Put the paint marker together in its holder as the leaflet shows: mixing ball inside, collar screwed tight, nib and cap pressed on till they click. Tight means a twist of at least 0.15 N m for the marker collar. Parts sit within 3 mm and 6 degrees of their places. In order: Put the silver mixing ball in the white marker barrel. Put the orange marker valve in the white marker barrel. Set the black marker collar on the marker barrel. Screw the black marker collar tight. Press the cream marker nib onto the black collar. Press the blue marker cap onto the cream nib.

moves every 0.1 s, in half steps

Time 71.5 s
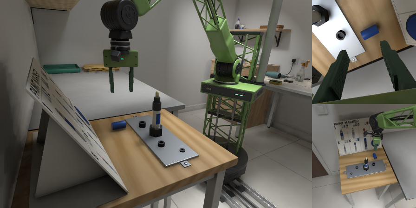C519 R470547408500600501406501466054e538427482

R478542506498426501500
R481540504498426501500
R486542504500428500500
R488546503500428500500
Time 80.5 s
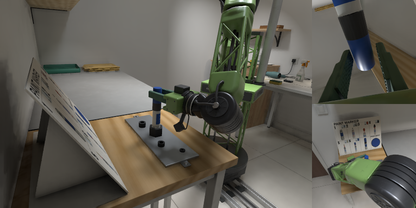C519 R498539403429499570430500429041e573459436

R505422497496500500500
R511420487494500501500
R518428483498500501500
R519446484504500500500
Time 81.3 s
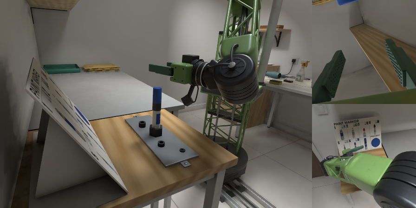C519 R502519399429499570430500429070e578448441

R502500499
hold
hold
hold
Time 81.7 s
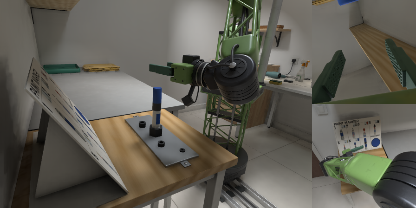C519 R502519399429499570430500429070e578448441

hold
hold
hold
hold
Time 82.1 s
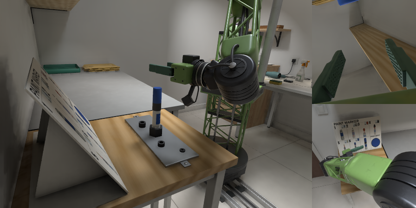C519 R502519399429499570430500429070e578448441

hold
hold
hold
hold
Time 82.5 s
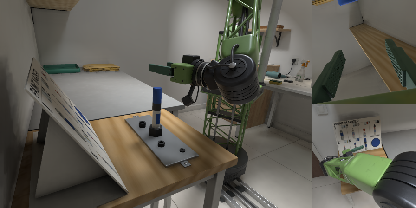C519 R502519399429499570430500429070e578448441

done
